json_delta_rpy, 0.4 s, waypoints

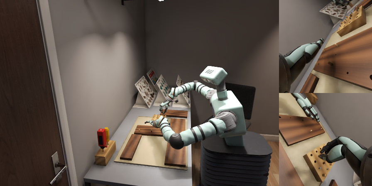R 514 -245 110, 1 1 -100, 95 31 1, 0, tips 13 33 104, 20 45 105, 6 45 104. L 592 -39 44, 25 -25 -94, -66 66 -35, 16, tips 46 -87 62, 22 -114 88, 4 -119 95. Base. Camera 349 1390 821, 21 -93 -31, -98 -21 -4

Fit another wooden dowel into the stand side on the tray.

{"right": {"position": {"x": -5.4, "y": 82.4, "z": 36.4}, "rotation": {"roll": 1.0, "pitch": -1.1, "yaw": 9.8}, "thumb": {"thumb_x": -0.4, "thumb_y": 3.7, "thumb_z": -1.5}, "index": {"index_x": -0.8, "index_y": -2.8, "index_z": -1.0}, "middle": {"middle_x": -0.2, "middle_y": -2.1, "middle_z": -1.1}}, "left": {"position": {"x": -35.0, "y": 74.4, "z": 16.0}, "rotation": {"roll": -0.4, "pitch": -0.2, "yaw": 0.3}, "grip": 0.30, "thumb": {"thumb_x": -0.1, "thumb_y": -0.7, "thumb_z": 0.4}, "index": {"index_x": 0.0, "index_y": -7.0, "index_z": -7.0}, "middle": {"middle_x": 0.0, "middle_y": -10.0, "middle_z": -9.0}}}
